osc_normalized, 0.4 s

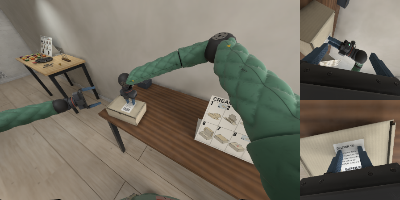R 711 154 95, 8 -3 -100, -36 -93 0, 40. L 678 374 188, 52 -86 -3, 20 9 97, 110. Base. Head 0 41. Camera 145 7 627, 75 0 -67, 0 -100 0

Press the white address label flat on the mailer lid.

[0.079, -0.027, 0.003, 0.000, 0.000, 0.000, 0.27, 0.000, 0.000, 0.000, 0.000, 0.000, 0.000, -1.00, 0.000, 0.000, 0.000, 0.000, 0.000]
